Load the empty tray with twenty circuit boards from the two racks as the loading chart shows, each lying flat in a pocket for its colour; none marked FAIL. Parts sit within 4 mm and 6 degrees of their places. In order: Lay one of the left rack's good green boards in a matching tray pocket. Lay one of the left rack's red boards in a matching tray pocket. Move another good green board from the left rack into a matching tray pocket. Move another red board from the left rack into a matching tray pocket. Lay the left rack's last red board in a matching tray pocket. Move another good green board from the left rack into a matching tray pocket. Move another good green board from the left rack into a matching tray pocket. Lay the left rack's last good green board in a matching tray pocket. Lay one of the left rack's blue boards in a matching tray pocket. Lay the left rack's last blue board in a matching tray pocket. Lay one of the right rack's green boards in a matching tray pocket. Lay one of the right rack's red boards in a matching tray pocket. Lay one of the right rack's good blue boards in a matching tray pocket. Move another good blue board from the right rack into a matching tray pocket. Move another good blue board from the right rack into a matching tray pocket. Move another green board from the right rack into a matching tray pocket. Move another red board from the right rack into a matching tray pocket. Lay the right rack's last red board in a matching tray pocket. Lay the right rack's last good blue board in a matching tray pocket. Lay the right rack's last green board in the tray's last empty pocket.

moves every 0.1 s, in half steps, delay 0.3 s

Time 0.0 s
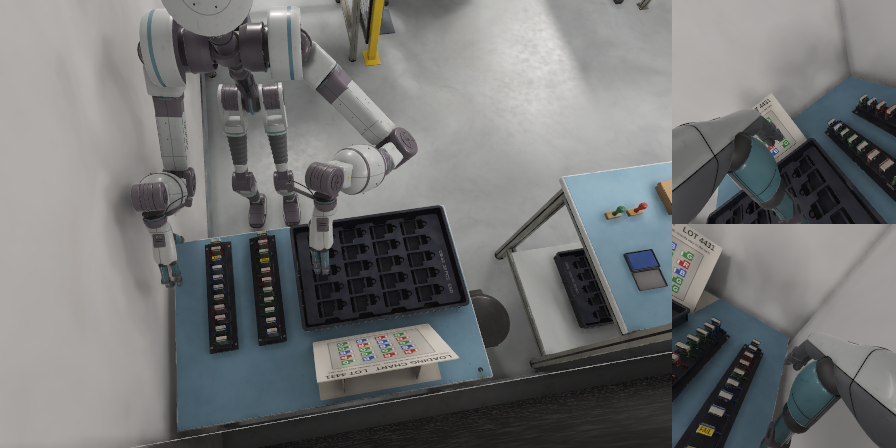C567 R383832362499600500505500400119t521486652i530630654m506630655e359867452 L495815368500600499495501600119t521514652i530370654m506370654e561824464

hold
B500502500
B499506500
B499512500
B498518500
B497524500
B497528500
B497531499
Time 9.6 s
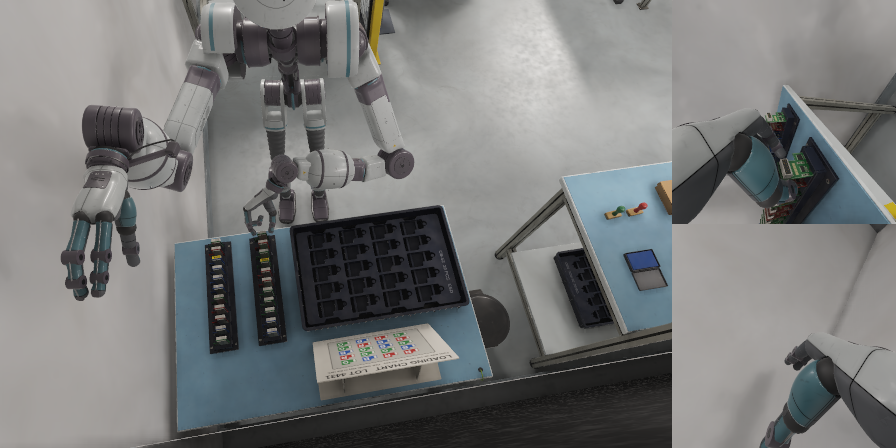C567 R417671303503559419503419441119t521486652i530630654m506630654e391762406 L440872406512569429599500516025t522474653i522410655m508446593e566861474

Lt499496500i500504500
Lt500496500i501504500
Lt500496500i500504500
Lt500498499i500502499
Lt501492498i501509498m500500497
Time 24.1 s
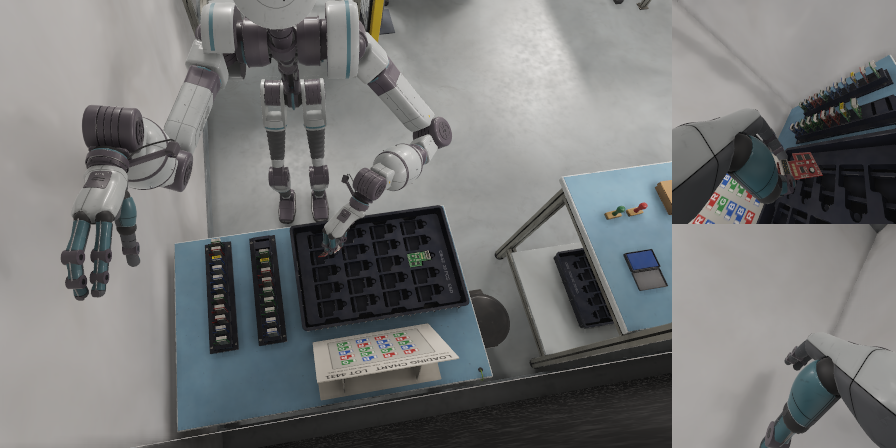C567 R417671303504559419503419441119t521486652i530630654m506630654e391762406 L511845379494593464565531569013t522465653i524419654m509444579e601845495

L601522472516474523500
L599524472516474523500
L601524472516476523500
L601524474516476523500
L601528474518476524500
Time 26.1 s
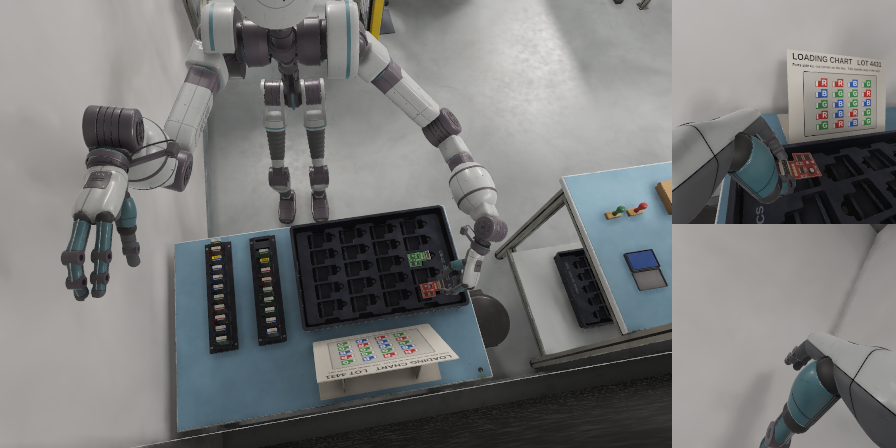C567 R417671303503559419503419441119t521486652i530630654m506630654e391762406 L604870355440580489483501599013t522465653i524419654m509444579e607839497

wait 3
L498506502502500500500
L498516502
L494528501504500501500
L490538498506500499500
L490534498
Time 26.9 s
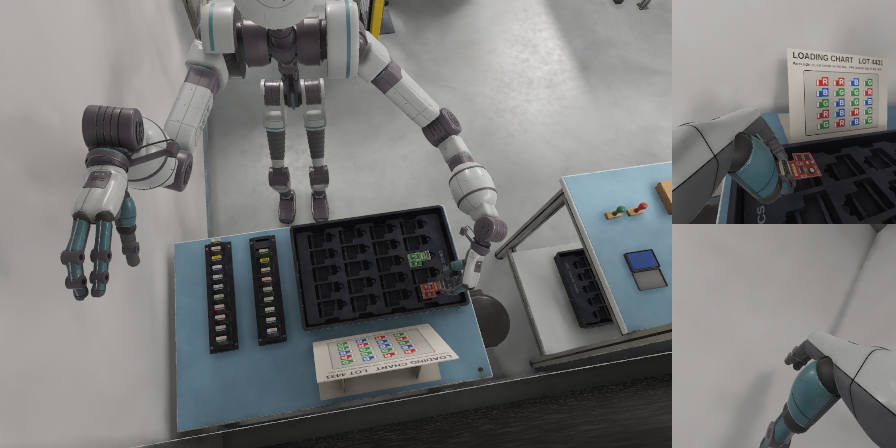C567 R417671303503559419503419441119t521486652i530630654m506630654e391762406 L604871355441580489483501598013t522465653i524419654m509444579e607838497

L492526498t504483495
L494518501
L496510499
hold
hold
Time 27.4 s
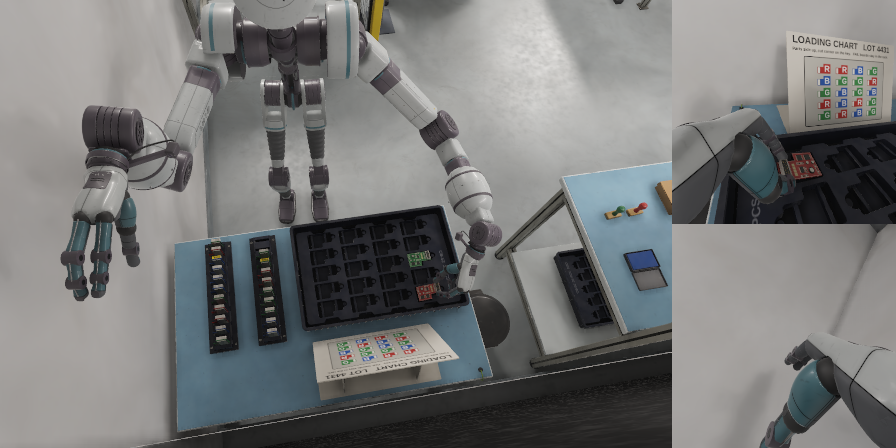C567 R417671303503559419503419441119t521486652i530630654m506630654e391762406 L602879355441580491483498598013t523465653i524419654m509444579e605841496

hold
L500502500t501492498i501509498
Lt499500500i500501500
Lt500501500i500499500
hold
L500498500t501500500i500499500
L500492500t501501500
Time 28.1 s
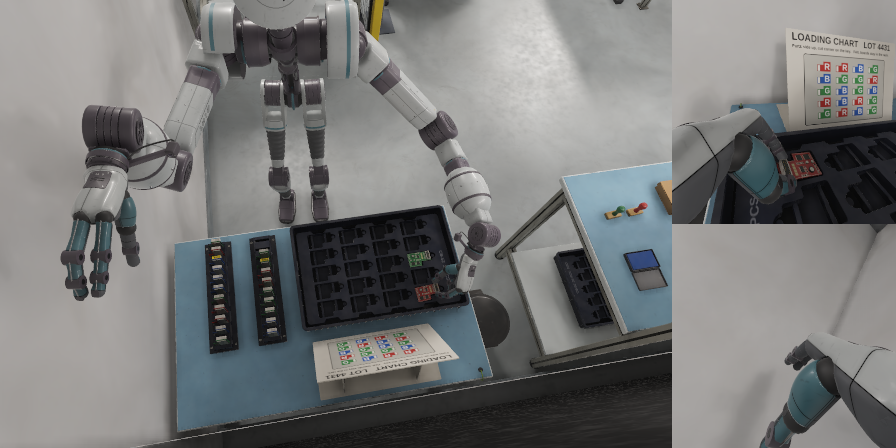C567 R417671303503559419503419441119t521486652i530630654m506630654e391762406 L602880355441580491483498598014t523466653i523418655m509444579e604841496

L502484500t500505500i499495500m500500501
L500472500t499508500i499492500m500501506
L489450502498502500500t498506500i499495500m500502509
L474434507497506495500m500502509
L442440513492512488500m500500507
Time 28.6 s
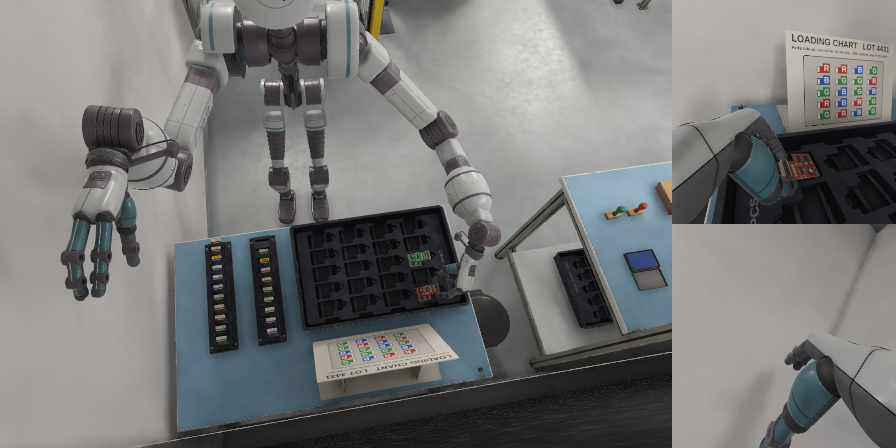C567 R417671303503559419503419441119t521486652i530630654m506630654e391762406 L602878355441580491483498598018t523468653i523416655m509444579e605841496

L415458520487518483500
L399476526485522481500m500499503
L397486525484524479500
L398494523484526479500
L400496524482526478500
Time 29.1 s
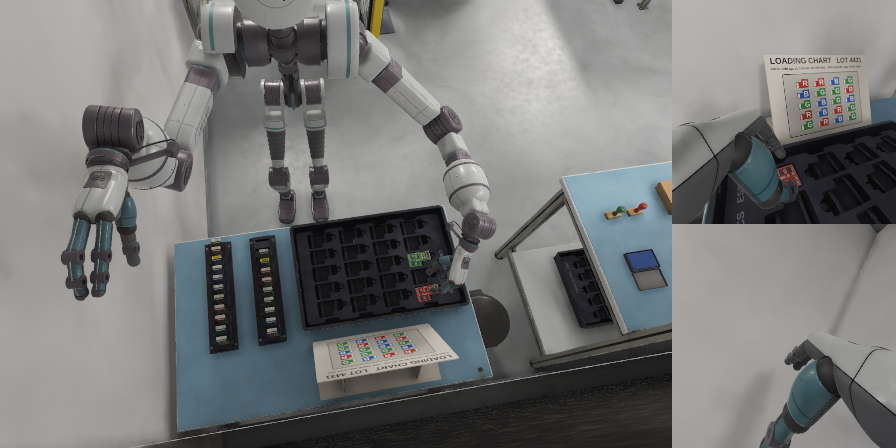C567 R417671303503559419503419441119t521486652i530630654m506630654e391762406 L591865358447585491491505599026t522474653i522410655m509446591e608839501

L399496526482524478500
L397496525484524479500
L399494526484524479500
L399496526484526477500
L399498526484526477500
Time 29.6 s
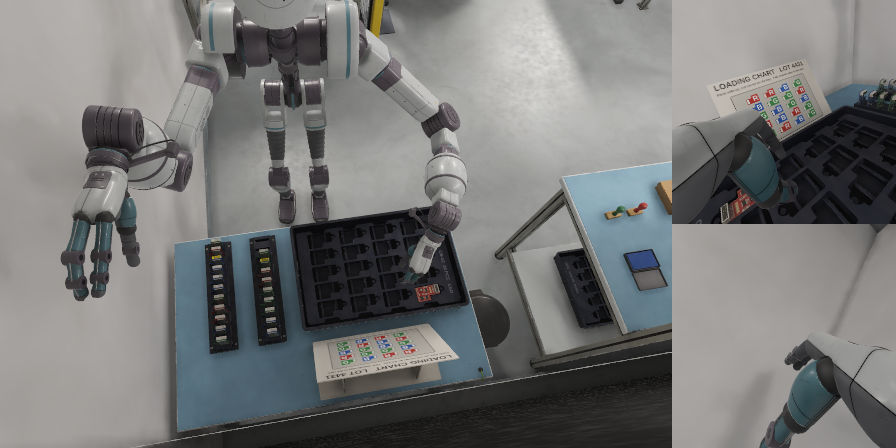C567 R417671303503559419503419441119t521486652i530630654m506630654e391762406 L564863364465593486515520597026t522474653i522410655m509445593e607841506

L400496524482524478500
L399496526482524478500
L399496528484524479500
L399496528484526479500
L399496526484526477500
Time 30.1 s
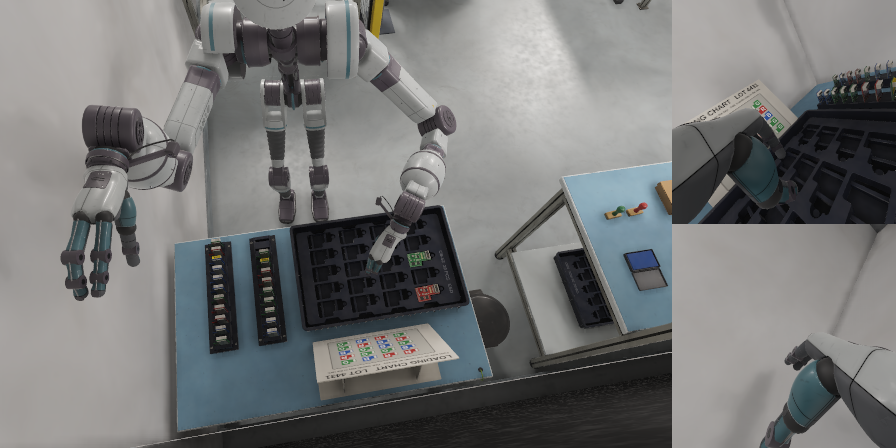C567 R417671303503559419503419441119t521486652i530630654m506630654e391762406 L538862370482596477541528586026t522474653i522410655m509445593e604845505

L399498526482524476500
L399498526482524478500e463528472
L399498526484524479500e459526470
L401498528484524477500e458522463
L401496528482526476500e458520463
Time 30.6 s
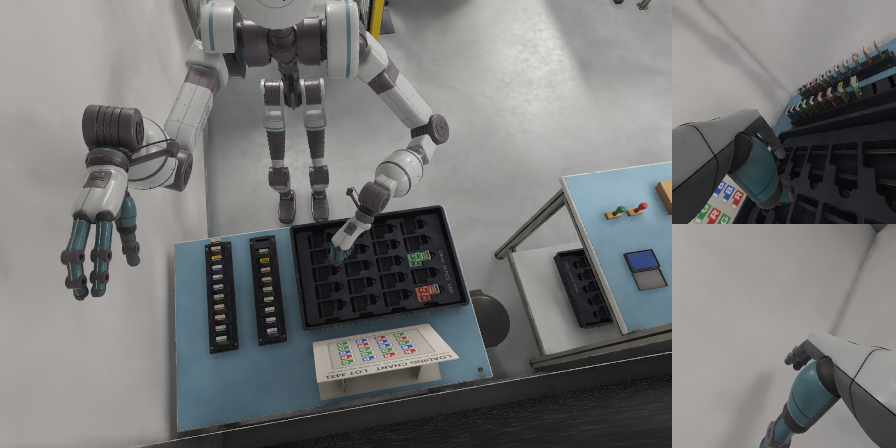C567 R417671303503559419503419441119t521486652i530630654m506630654e391762406 L512861377497593465566529570026t522474653i522410655m509445593e598850500

L401500528484526477500
L401498526484524477500
L401498526484524477500
L401498528484524479500
L401498528482526478500
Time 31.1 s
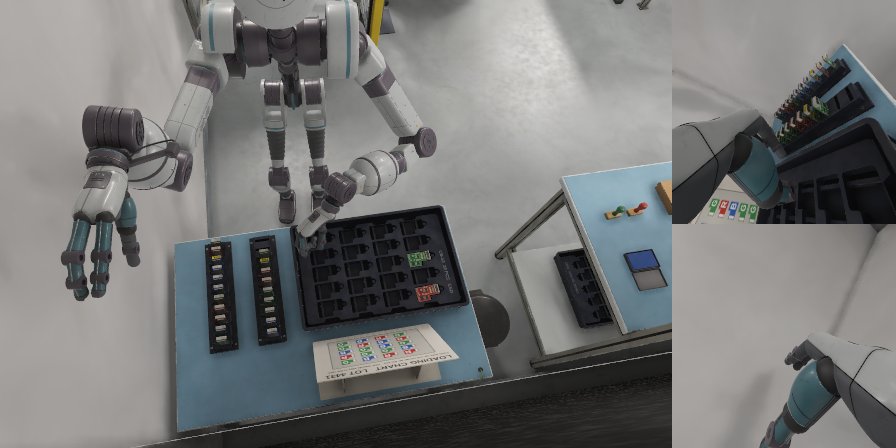C567 R417671303503559419503419441119t521486652i530630654m506630654e391762406 L485860384507586450585522548026t522474653i522410655m509445593e586856490

L399504526482526476500
L400512522484522479500
L410528511489516484500
L425544500494512489500
L455550489497508495500
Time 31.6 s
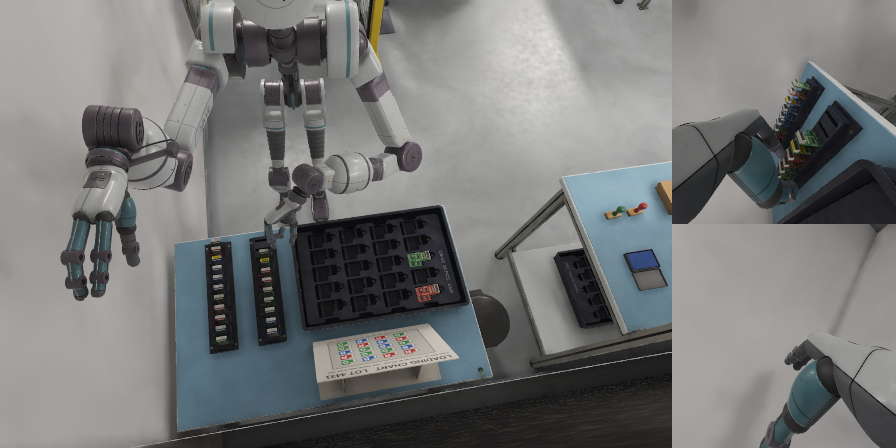C567 R417671303503559419503419441119t521486652i530630654m506630654e391762406 L459860390512574434596507525026t522474653i522410655m509445593e571860478

L487548485
L502534488
L505518493
hold
hold
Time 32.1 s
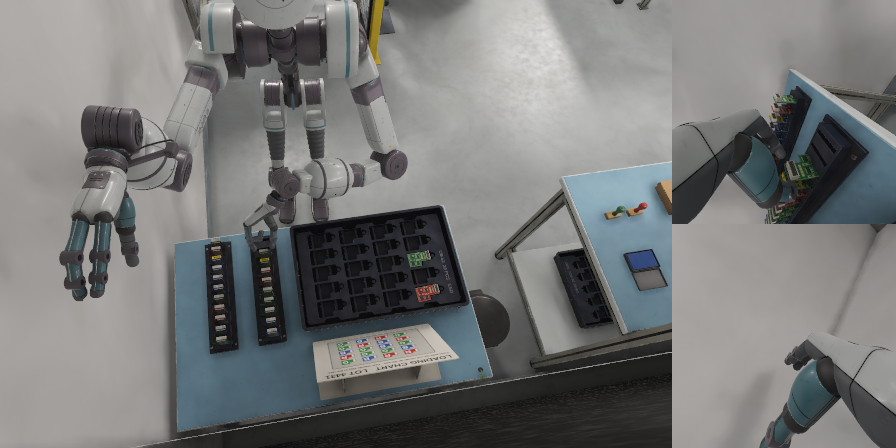C567 R416671303503559419502419441119t521486652i530630654m506630654e391762406 L443870389512569429599499516026t522474653i522410655m509445593e560864475

hold
hold
hold
L500502498t500498500i500502500
L498504498t500495500i501505500
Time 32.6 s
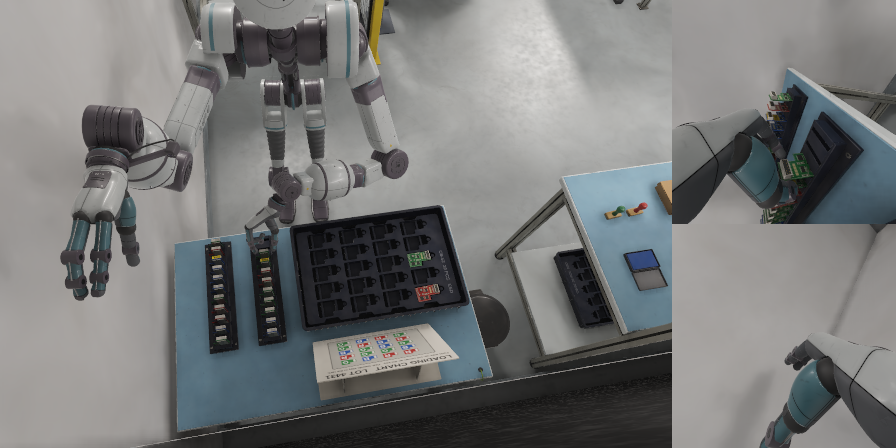C567 R417671303503559419503419441119t521486652i530630654m506630654e391762406 L443872388512569429599500516026t522474653i522410655m509445593e560864476

hold
L500502500t499496500i500505500
Lt500497500i500505500
Lt500497500i500505500
Lt500496500i501505500
